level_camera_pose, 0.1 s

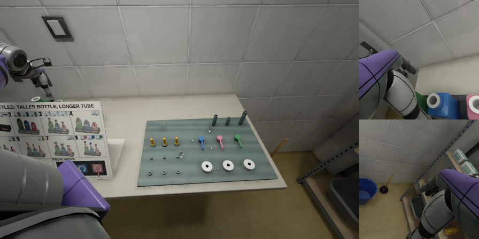R 542 148 -27, 0 100 0, 60 0 80, 96, tips 15 -12 123, 21 106 124, 4 106 125, -13 107 122. L -551 347 509, -7 100 3, 54 6 -84, 71, tips 15 12 123, 15 -105 123, 6 -43 76, -10 -40 66. Base. Head 37 46. Camera 557, 0 72 70, 100 0 0
R635537243500600500560500580096t500500500i500500500m500500500r500500500 L362587377493600503554506416071t500500500i500500500m500500500r500500500 B500500500 E500500

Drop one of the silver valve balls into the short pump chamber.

Lm500499498r500500499
